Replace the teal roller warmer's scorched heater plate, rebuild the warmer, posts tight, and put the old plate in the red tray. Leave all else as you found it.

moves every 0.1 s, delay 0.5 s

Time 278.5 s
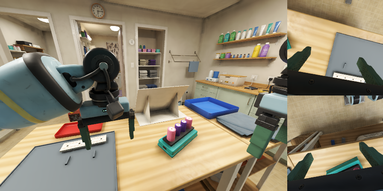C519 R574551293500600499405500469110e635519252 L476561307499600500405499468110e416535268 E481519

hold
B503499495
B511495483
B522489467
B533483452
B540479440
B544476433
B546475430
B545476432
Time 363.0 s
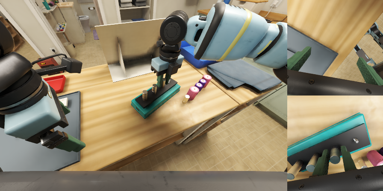C551 R522580327500600500588500548030e590529290 L453565271500600499566499425110e377515265 E500551

R500500500500556500500e499493499
R500501500500556500500
R500500500500556500500
R500500500500556500500e498492499
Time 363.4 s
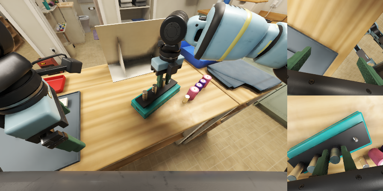C551 R522580327500600500594500535030e590529290 L453565271500600499566499425110e377515265 E500551

R501500501500557500500
R500499500500557500500
R501500500500556500500e498493499
R500500500500556500500
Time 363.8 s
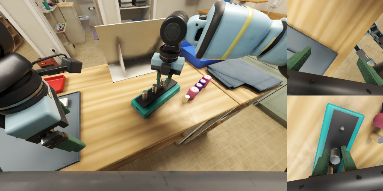C551 R522580327500600500585500447030e590526289 L453565271500600499566499425110e377515265 E500551

R499500500500556500500e498491498
R499500499500556500500
R500500500500556500500e497490498
R500501500500556500500
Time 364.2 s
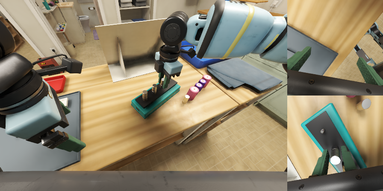C551 R523580327500600500528500404030e590524289 L453566271500600499566499425110e377515265 E500551

R500500500500557500500
R500500500500557500500e498492498
R500500500500556500500
R500499500500556500500e497490497
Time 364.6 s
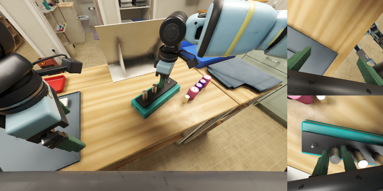C551 R522580326501600500448501415030e589521288 L453565271500600499566499425110e377515265 E500551

R500499500500556501500
R501499500500556500500e498489496
R501500500500556500500
R500500500500556500500e496488496
